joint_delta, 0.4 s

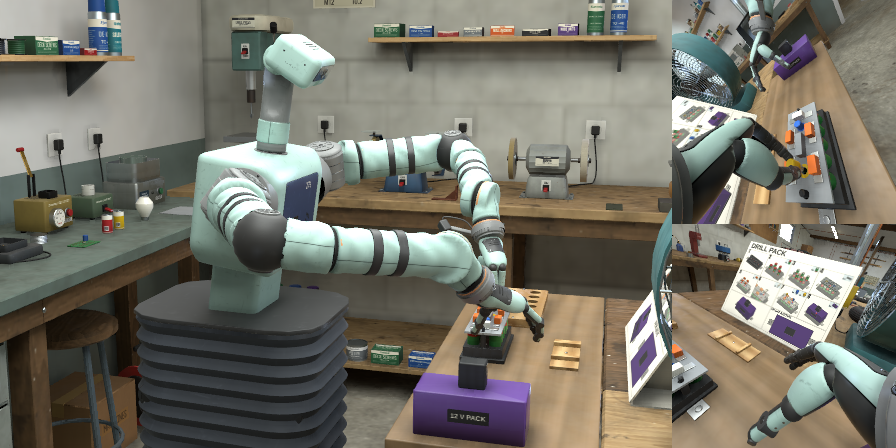R joints 64 77 -60 100 -95 42 -159, 559 -234 98, -9 50 -86, 99 17 0, 81, tips 13 -10 103, 18 89 104, 3 90 105. L joints 97 48 -88 103 93 -47 36, 501 -2 91, 0 0 -100, -53 85 0, 3, tips 13 -27 104, 13 -49 105, 6 -37 53. Torso joints 232. Base. Camera 727 -1658 542, -31 93 -18, 95 31 0

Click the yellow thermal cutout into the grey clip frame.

Rt500500500 L497499500500495502501497t502488496i501510496m500499499 B500500500
